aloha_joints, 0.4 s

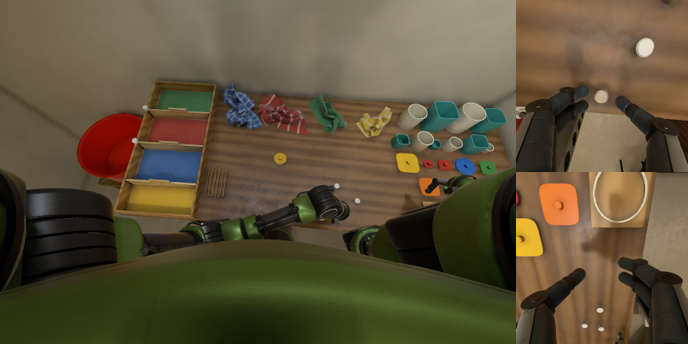R joints 75 7 110 40 -102 118, 259 -610 126, 0 0 -100, -100 -2 0, 45, tips 0 -32 146, 12 30 147, -12 30 147. L joints -71 7 93 16 -64 155, 217 -254 33, 0 1 -100, -7 -100 -1, 36, tips 0 27 146, 12 -26 146, -12 -26 147. Torso joints 657. Base. Head 0 69. Camera 87 -3 837, 36 0 -93, 0 -100 0
[-1.239, 0.125, 1.631, 0.275, -1.122, 2.699, 0.28, 0.000, 0.027, 0.146, 0.012, -0.026, 0.146, -0.012, -0.026, 0.147, 1.303, 0.115, 1.921, 0.692, -1.773, 2.059, 0.36, 0.000, -0.032, 0.146, 0.012, 0.030, 0.147, -0.012, 0.030, 0.147, 0.657, 0.000, 0.000, 0.000, 0.000, 1.200]

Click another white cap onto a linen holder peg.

[-1.240, 0.125, 1.584, 0.284, -1.070, 2.684, 0.28, 0.000, 0.027, 0.146, 0.012, -0.026, 0.146, -0.012, -0.026, 0.147, 1.303, 0.116, 1.920, 0.692, -1.773, 2.059, 0.36, 0.000, -0.032, 0.146, 0.012, 0.030, 0.147, -0.012, 0.030, 0.147, 0.657, 0.000, 0.000, 0.000, 0.000, 1.199]
